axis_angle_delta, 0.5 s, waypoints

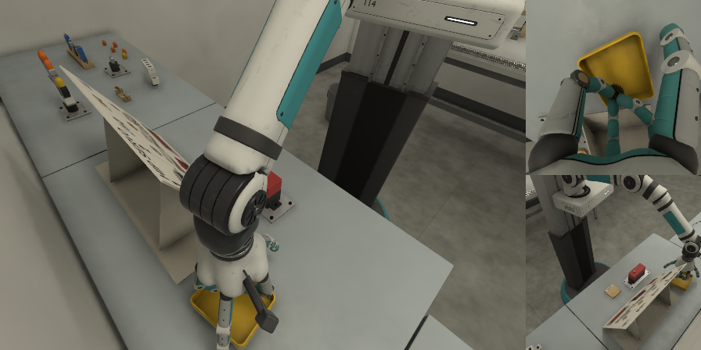R 739 26 872, 0 0 -100, 20 -98 0, 9, tips 0 -12 133, 93 -30 143, 8 10 132, -8 10 132, -94 -30 143. Base. Camera 862 157 1334, -57 -39 -73, -59 81 3

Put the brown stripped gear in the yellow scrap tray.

position: 1.6 -0.5 -1.2; rotation: 0.04 -0.07 -1.00 1.3; gripper: 0.0; thumb: 0.0 0.3 -0.2; index: 0.0 0.0 0.0; middle: -0.1 -0.2 -0.1; ring: 0.1 -0.1 -0.1; little: 0.0 0.0 0.0
base: 0.0 0.0 0.0
